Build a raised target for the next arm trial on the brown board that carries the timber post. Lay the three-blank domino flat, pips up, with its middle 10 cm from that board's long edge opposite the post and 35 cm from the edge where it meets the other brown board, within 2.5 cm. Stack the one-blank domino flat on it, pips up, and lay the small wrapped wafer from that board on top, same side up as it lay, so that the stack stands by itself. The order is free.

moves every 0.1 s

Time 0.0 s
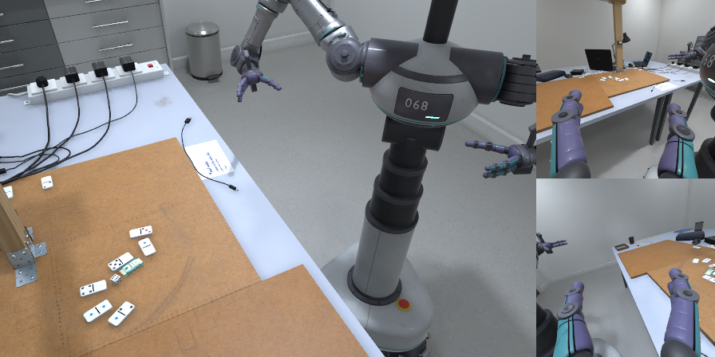C540 R492625482523507403403512478083t500450596i508549597m492549597e512574525 L597620409400507505506509599083t500550596i508451597m492451597e687608433

hold
R500502500 L500502500
R500507500e500507500 L500507500e500507500
R500514500e501514500 L500514500e500515500
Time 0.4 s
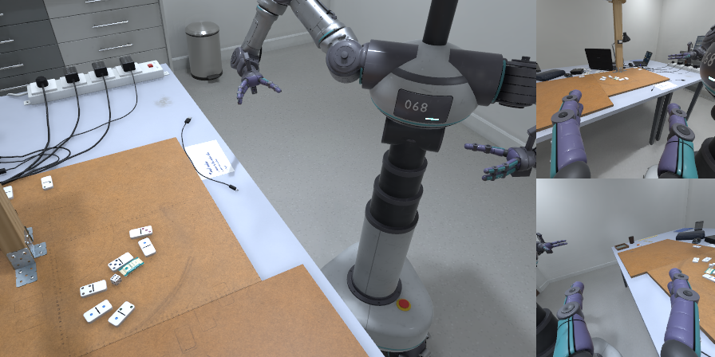C540 R492627482523507403403512478083t500450596i508549597m492549597e511576525 L597623409400507505506509599083t500550596i508451597m492451597e687609433

R500520500e500520500 L500520500e500520500
R500525500e498524501 L500525500e500521499
R500524500e498524501 L500524500e500521499
R500521500e499521500 L500521500e500520499
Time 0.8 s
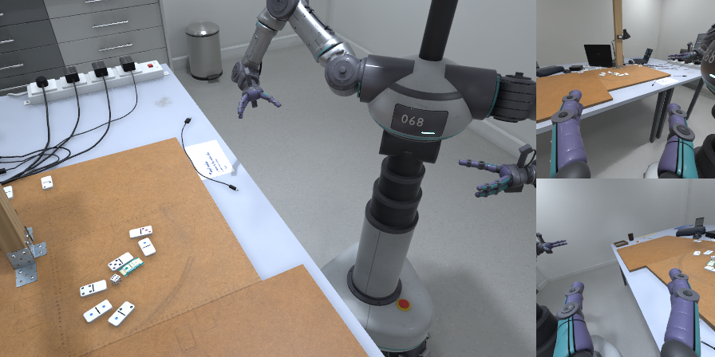C540 R492637482523507403403512478083t500450596i508549597m492549597e511585525 L597633409400507505506509599083t500550596i508451597m492451597e687619433

R500519500e500520500 L500520500e500519500
R500519500e500520500 L500520500e500520500
R500519500e500520500 L500519500e500520500
R500519500e500519500 L500518500e500520500
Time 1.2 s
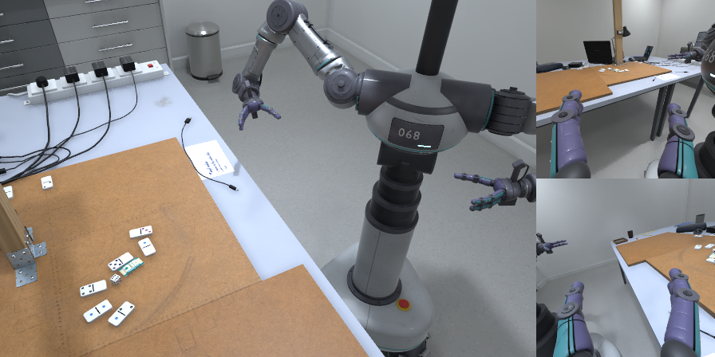C540 R492646482523507403403512478083t500450596i508549597m492549597e511594525 L597642408400507505506509599083t500550596i508451597m492451597e687627433

R500519500e500519500 L500519500e500519500
R500519500e500519500 L500519500e500519500
R500519500e500519500 L500519500e500519500
R500517500e501518499 L500517500e500519500
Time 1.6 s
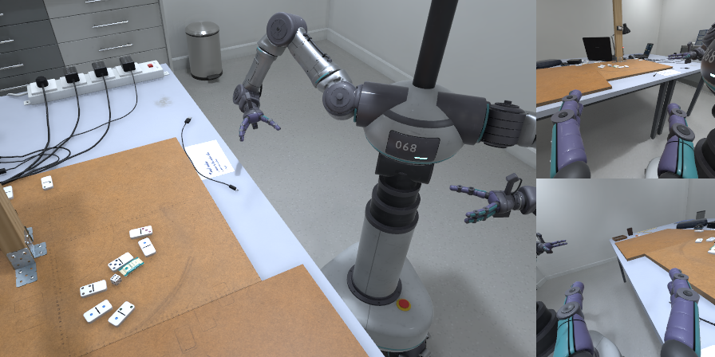C540 R492654482523507403403512478083t500450596i508549597m492549597e511603525 L597650408400507505506509599083t500550596i508451597m492451597e687636433

R500513500e503515499 L500513500e500520501
R500506500e503508499 L500506500e500512501
L500501500
R500500500
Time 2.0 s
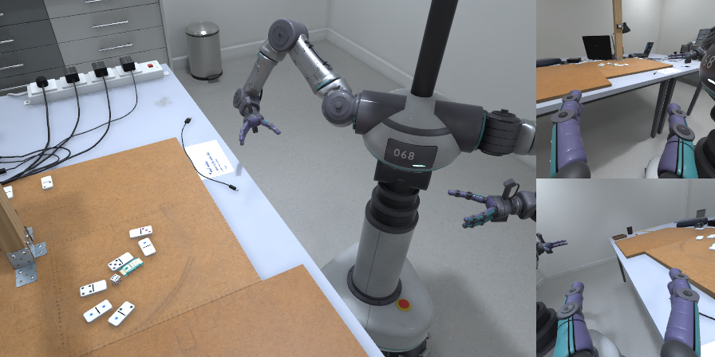C540 R492657482523507403403512478083t500450596i508549597m492549597e512607525 L597652408400507505506509599083t500550596i508451597m492451597e687641433

hold
hold
R500499500t500501500i500499500m500499500
Rt500504500i500496500m500496500
R500499500t500508500i500492500m500492500
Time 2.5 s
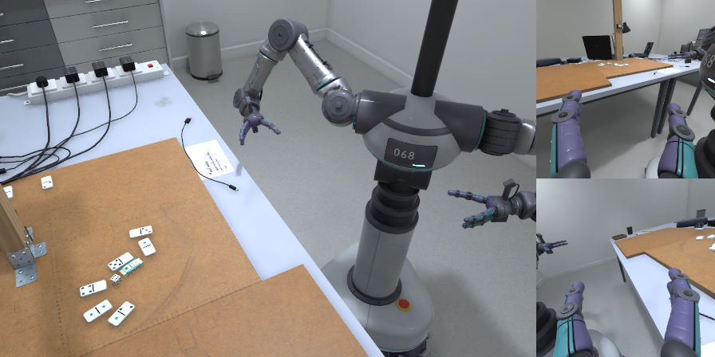C540 R492657482523507403403512478083t500451596i508548597m492548597e512606525 L597653408400507505506509599083t500550596i508451597m492451597e687641433

Rt500510500i500490500m500490500
Rt500511500i500489500m500489500
Rt500509500i500489500m500489500
Rt500507500i500489500m500489500
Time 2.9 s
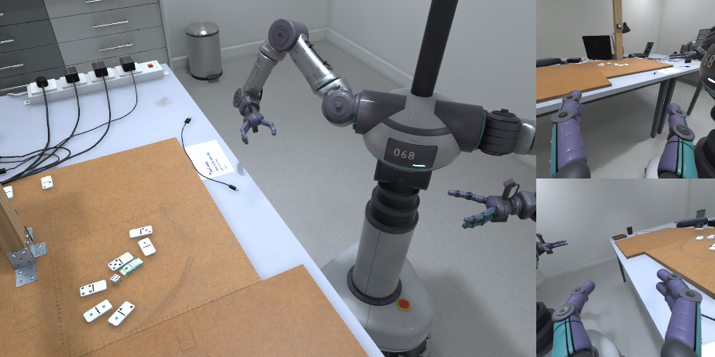C540 R492656482523507403403512478061t500463596i508535597m492535597e512606525 L597653408400507505506509599083t500550596i508451597m492451597e687641433

Rt500505500i500489500m500489500
R499500500t500505500i500489500m500489500
R497501500t500506500i500496500m500496500
R494503501501501500500t500507500i500495500m500495500
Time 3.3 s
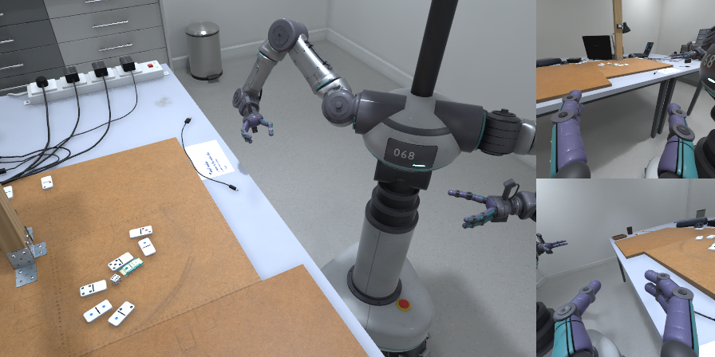C540 R492657482523507403403512478045t500468597i508525597m492525597e512607525 L597653408400507505506509599083t500550596i508451597m492451597e687641433

R491504501502501500500t500508500
R487506501502502500500t500500499i500496499m500496499
R484508500503502500500t500512497i500487497m500487497
R481509500503502500500t500502500i500499500m500499500
